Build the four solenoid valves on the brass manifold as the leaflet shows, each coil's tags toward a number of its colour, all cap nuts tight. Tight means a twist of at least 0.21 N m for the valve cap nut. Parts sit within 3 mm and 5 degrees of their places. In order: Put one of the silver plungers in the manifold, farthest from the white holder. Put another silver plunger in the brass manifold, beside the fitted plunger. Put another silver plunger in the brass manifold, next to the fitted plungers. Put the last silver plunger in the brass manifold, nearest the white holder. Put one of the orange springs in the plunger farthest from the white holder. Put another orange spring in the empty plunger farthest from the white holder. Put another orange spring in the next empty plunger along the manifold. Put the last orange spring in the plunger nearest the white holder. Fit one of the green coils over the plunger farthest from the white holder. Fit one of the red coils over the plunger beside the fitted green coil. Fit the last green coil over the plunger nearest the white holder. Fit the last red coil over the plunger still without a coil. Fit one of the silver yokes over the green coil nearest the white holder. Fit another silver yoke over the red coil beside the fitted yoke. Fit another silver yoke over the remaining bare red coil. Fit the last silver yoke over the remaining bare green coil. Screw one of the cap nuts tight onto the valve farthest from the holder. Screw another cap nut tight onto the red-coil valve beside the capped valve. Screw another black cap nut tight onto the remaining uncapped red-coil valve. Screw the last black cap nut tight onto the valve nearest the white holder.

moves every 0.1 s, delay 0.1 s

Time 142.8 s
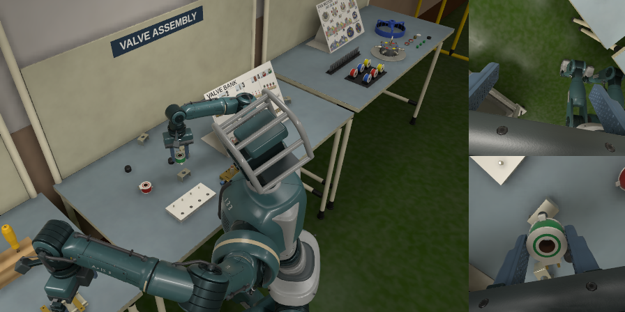C541 R445777564499600500404500471043e510736599 L413715375500600499515501599110e484680360

hold
hold
B497498495
B492493481
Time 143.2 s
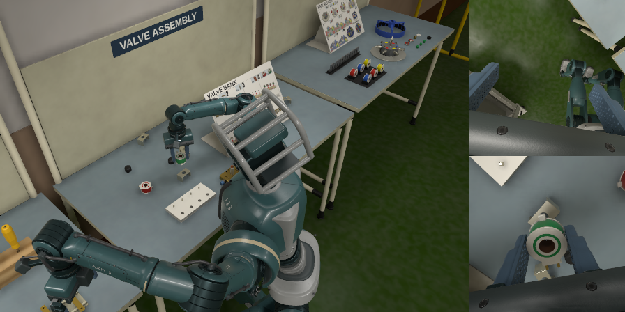C541 R445778564500600500404500471043e510736599 L413715375500600499515501599110e484680360

B485486464
B478481449
B475478442
B475479443
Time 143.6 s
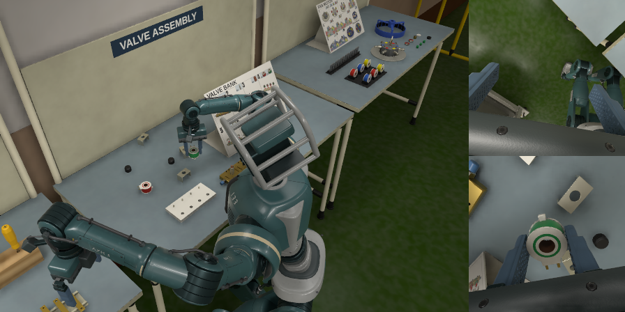C541 R466778579500600500402500483043e540736606 L411715394500600499527501596110e479680373

B480483453
B487489469
B495495488
hold
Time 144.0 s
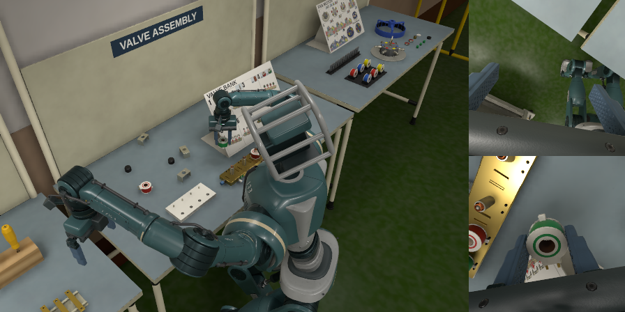C541 R489778590499600500400499495043e560736608 L413715414499600499538501592110e478680382

hold
hold
hold
hold
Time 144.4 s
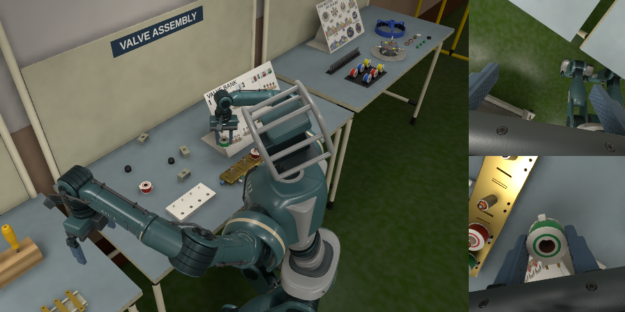C541 R488778590500600500400500494043e560736608 L412715413499600499538501592110e478680382

hold
R501500498500511500500
R501500496500525500500
R502500493500538500500
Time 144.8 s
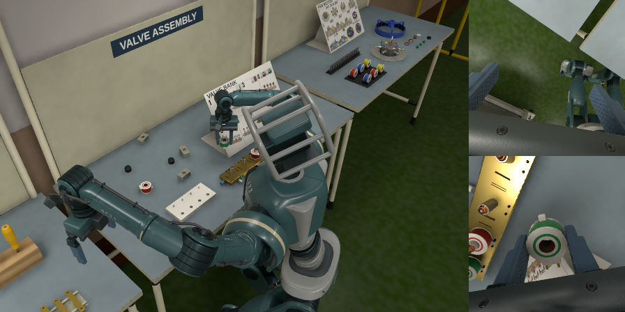C541 R489778590500600500400500506043e560736608 L412715414499600500538501592110e478680382

R503501490500548499500
R505502487500554499500
R506502484500555500500
R507502480500555500500
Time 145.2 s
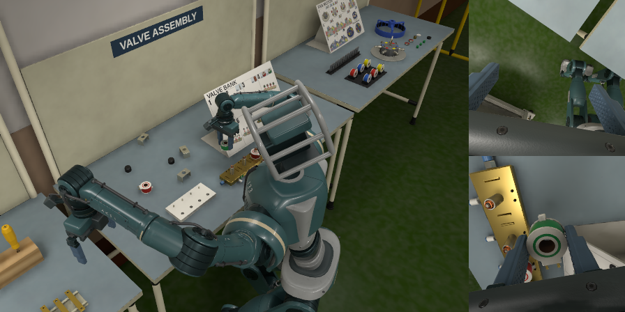C541 R491779584500600500438500578043e560737608 L412715414499600500538501592110e478680382

R508502477500554500500e498498500
R509503475500555499500e497498500
R509503475500555500500e497498500
R508503477500554500500
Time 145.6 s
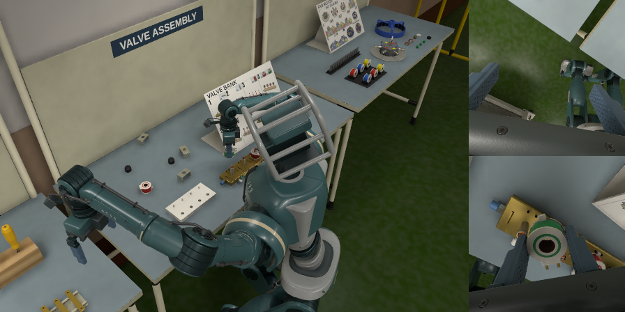C541 R494780573500600500514500599043e560736608 L412715414499600500538501592110e478680382

R507503480500551500500
R507504483500538500500
R505504486500522500500
R503505490500510500500
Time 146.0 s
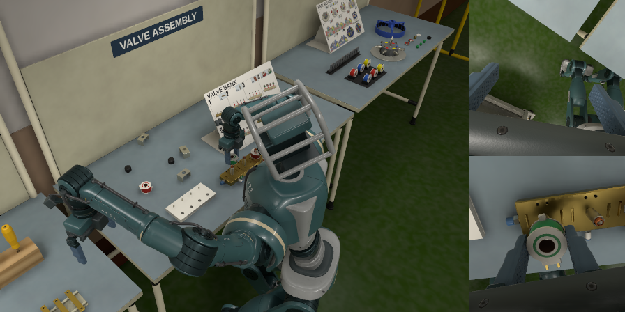C541 R497782566500600500565500576043e558737608 L412715414499600500538501592110e478680382

R502506495
R501505498
R500503500
R500501500
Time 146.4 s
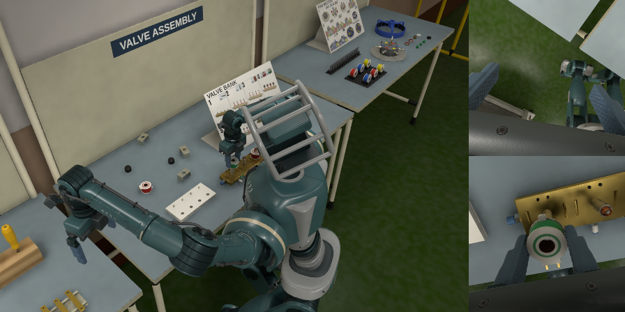C541 R497784564500600500567500574043e557737608 L412715414499600500538501592110e478680382

hold
R500500500500501500500
hold
hold
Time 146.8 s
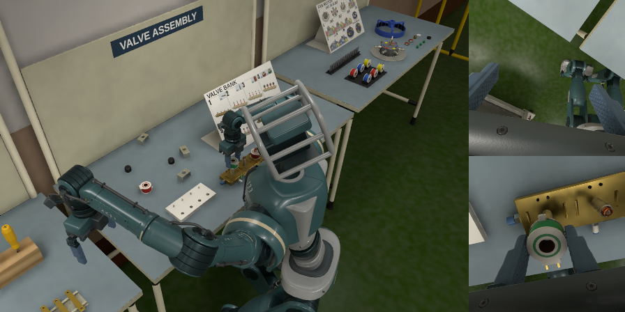C541 R497784564500600500568500573043e557738608 L412715414499600500538501592110e478680382

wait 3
R499500500
hold
hold
R500499500
hold
R499500502
R498501504500499500500
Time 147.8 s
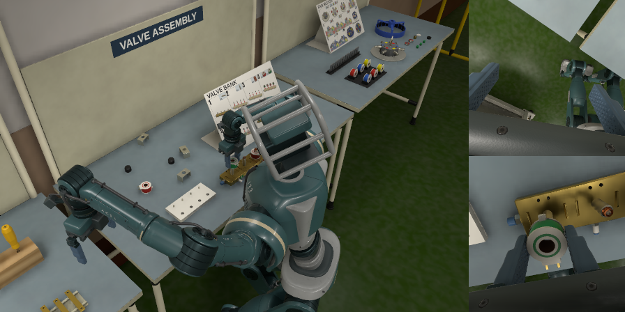C541 R497784565500600500568500573043e557738608 L412715414499600500538501592110e478680382

R498503505
R498504503
R499505500
R500505499
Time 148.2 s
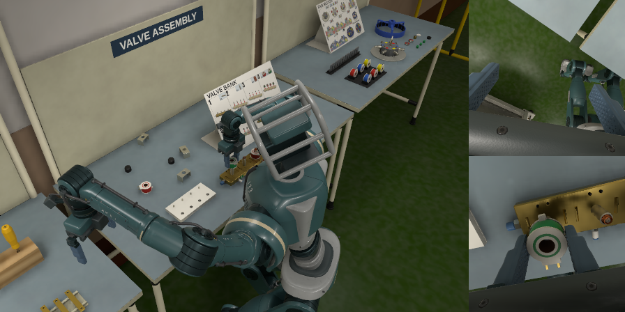C541 R496786566500600500567500574043e557738608 L412715414499600500538501592110e478680382

R500505500
R499504501
hold
R500500499
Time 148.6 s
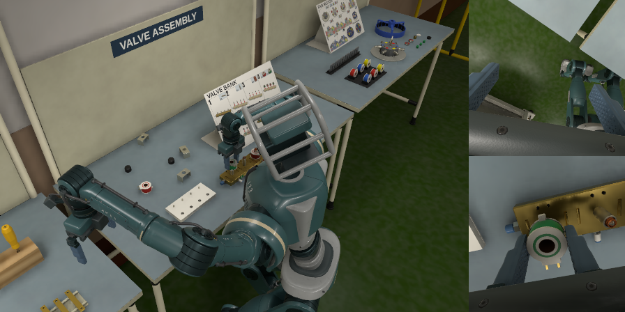C541 R496788566500600500567500574043e558739608 L412715414499600500538501592110e478680382

R501500498
hold
R502501499
R501501501
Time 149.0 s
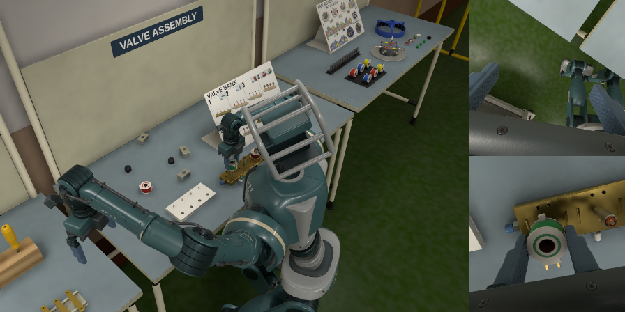C541 R496788566500600501567500574043e557739608 L412715414499600500538501592110e478680382

hold
R499502500
hold
hold
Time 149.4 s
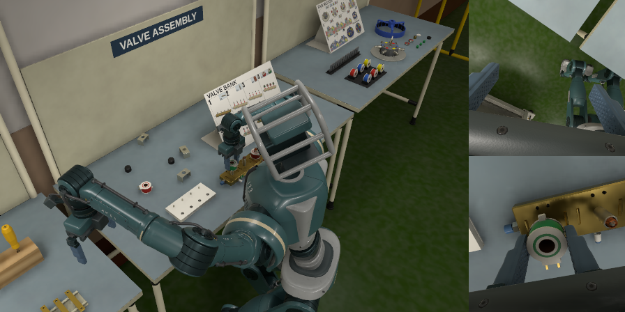C541 R496788566500600500567500574043e558739608 L412715414499600500538501592110e478680382

hold
R500509500
R500518500
R500520500
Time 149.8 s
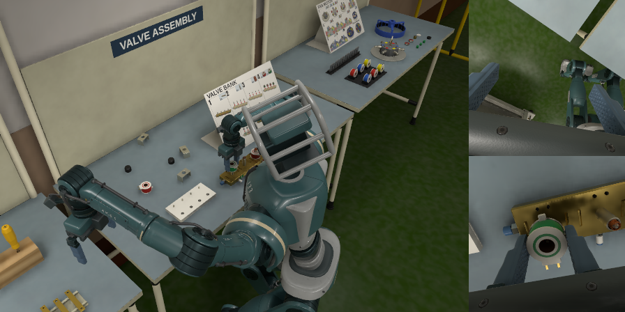C541 R496791566500600500567500574043e558739608 L412715414499600500538501592110e478680382

R499516500
R499509500
R499504500500500500511
hold
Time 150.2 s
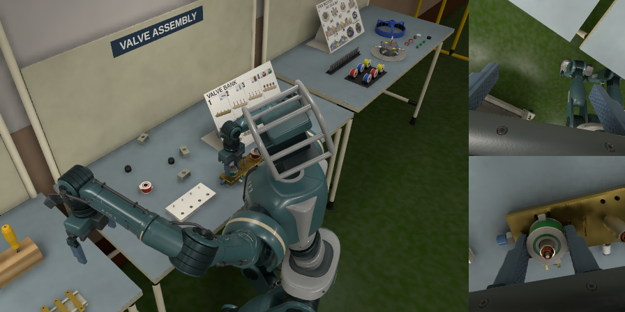C541 R496797566500600500567500574045e558742608 L412715414499600500538501592110e478680382

hold
hold
R501498500
R501486500
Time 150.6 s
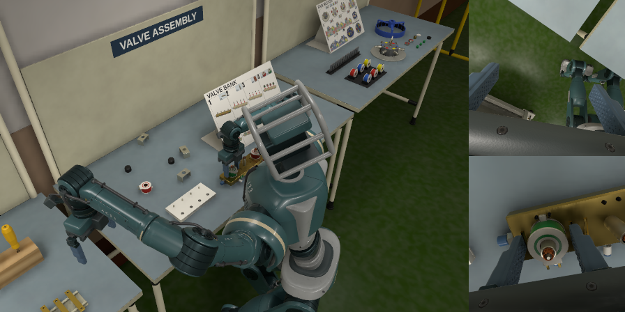C541 R496797566500600500567500574054e558741608 L412715414499600500538501592110e478680382

R497475499500501500500
R483473497500508500500e479493500
R466477494500516500506e462493499
R452487491500525499500
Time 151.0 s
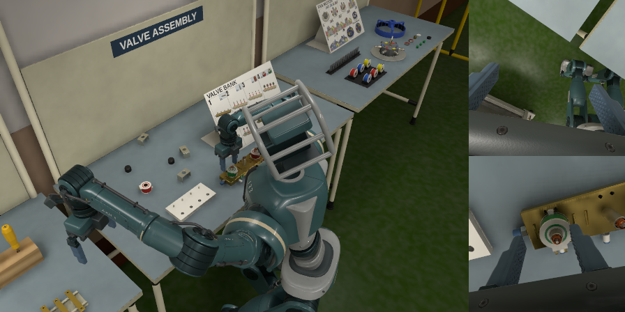C541 R491787565500600500573500568054e554739608 L412715414499600500538501592110e478680382

R444495489500532499500
R441499488500535500500
R439500488501536501500
R439500489501537501500
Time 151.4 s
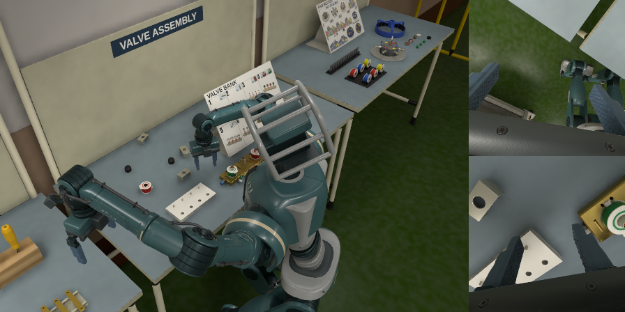C541 R467785560501600500596499527060e531739604 L412715414499600499538501592110e478680382

R440501489500537501500
R440501489500537501500
R439501488501536501500e454495464
R439501488501536501500e456494459
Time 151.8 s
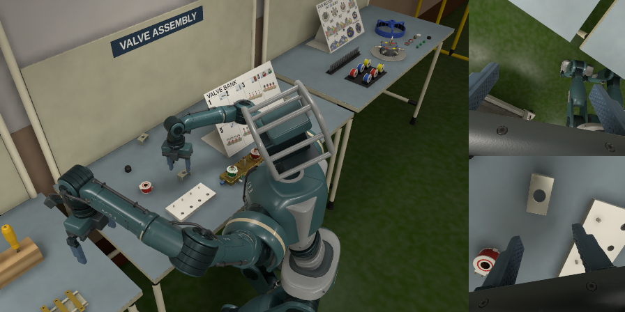C541 R438785555501600500594499466060e504739588 L412715414499600499538501592110e478680382

R441501489501534501500e458493454
R449504491500525501500
R457507493500514501500
R463509494500509501500
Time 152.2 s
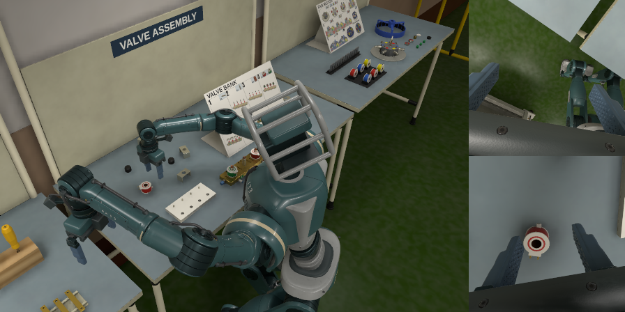C541 R415786551501600499575498434060e488737568 L412715414499600500538501592110e478680382

R473515496
R484520498
R492517500501500501500
R497508501
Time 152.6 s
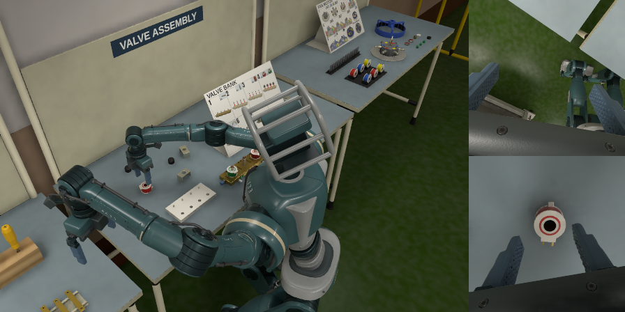C541 R408793549501600500572499430060e482738555 L412715414499600499538501592110e478680382

hold
hold
R500501500
hold
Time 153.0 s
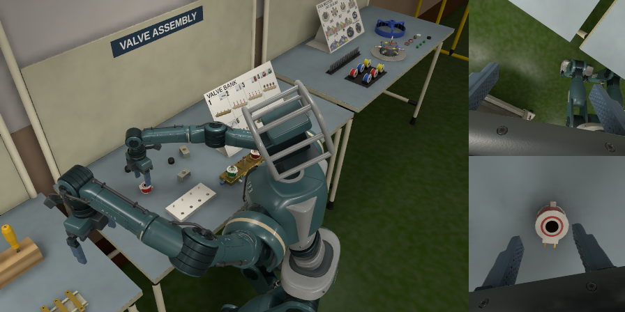C541 R407793549501600500572500431060e482739555 L412715414499600500538501592110e478680382

hold
hold
R504504499500509500500
R507509498500517500500
R505513499500513500500
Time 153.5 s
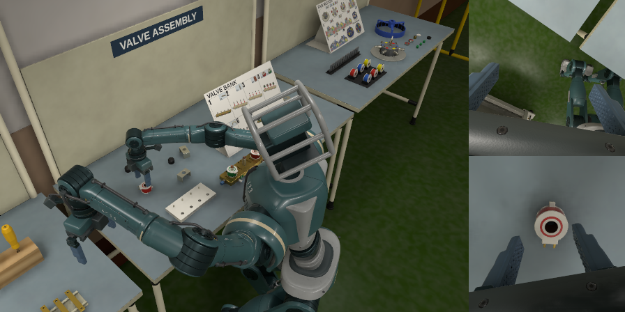C541 R408794549500600500568500427060e483739556 L412715414499600500538501592110e478680382

R502515499
R501516499
R500514500500500500492
R500509500
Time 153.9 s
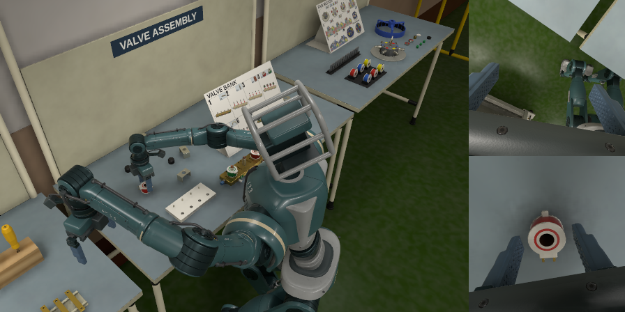C541 R410801549500600500559500419059e484744558 L412715414499600500538501592110e478680382

R500504500500500500483
hold
hold
R500500500
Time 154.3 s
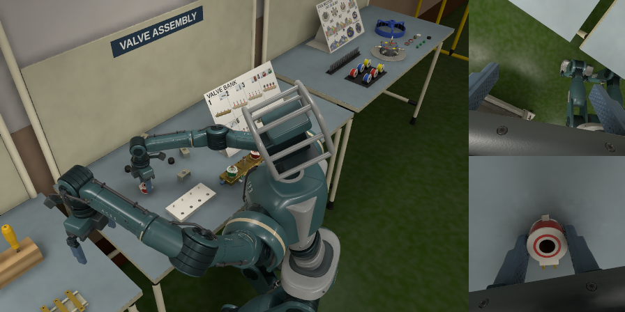C541 R410803549500600500559500419043e484745558 L412715414499600500538501592110e478680382

R500499500
R500492500
R502484501500499500500
R513474504500493500500e510487525
R526469508500485500500
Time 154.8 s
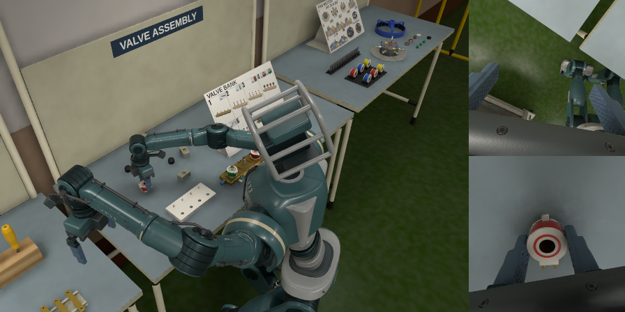C541 R410798549500600500561500421043e485742563 L412715414499600500538501592110e478680382

R540475514500476500500
R550486516499469500500
R556492518499465499500
R558493519500462499500e543497544
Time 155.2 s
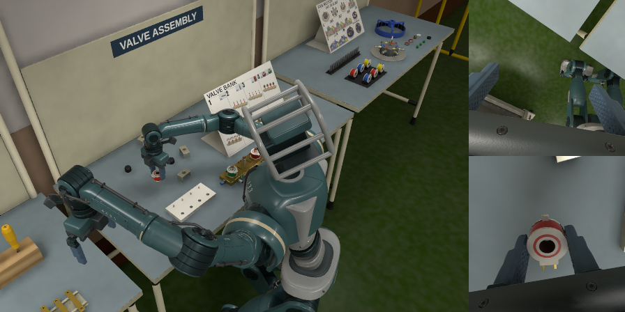C541 R428789555499600500586501449043e501740585 L412715414499600500538501592110e478680382

R559494519500461499500
R559494518500461499500
R559494519499461499500
R559494519499461498500
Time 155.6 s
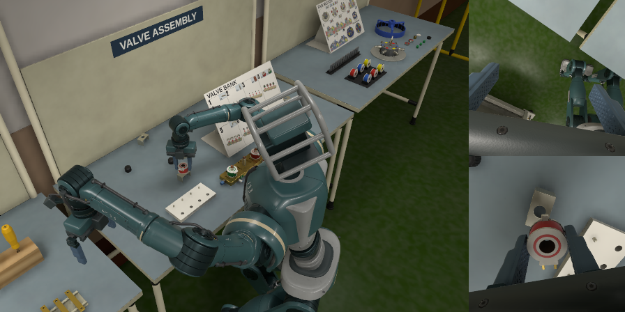C541 R450787562499600501600501497043e516739597 L412715414500600500538501592110e478680382

R559494519500461499500
R559494519500461499500
R559494519500462499500
R559493518500463499500
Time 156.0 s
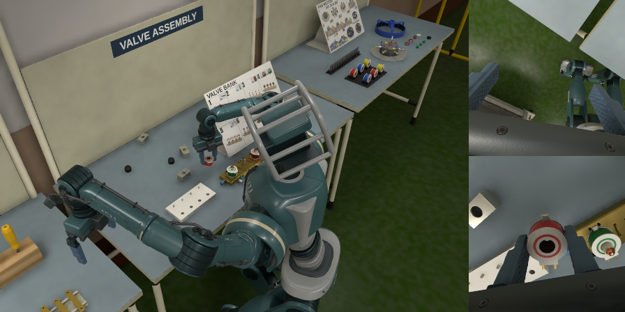C541 R476784570499600500585501552043e540739607 L412715414500600500538501592110e478680382

R558494518500472499500
R556496518499484499500
R545501514499492499500
R531505509
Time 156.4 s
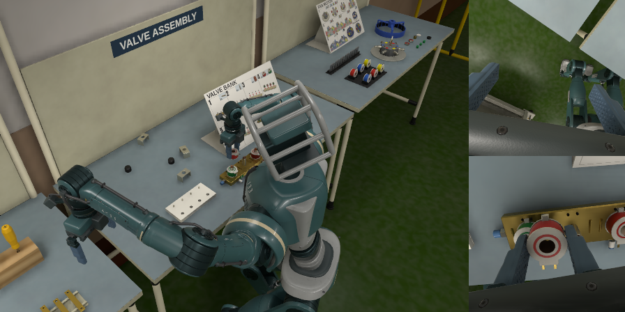C541 R503782578499600500557500582043e574736606 L412715414499600500538501592110e478680382

R516506505
R506505502
hold
hold
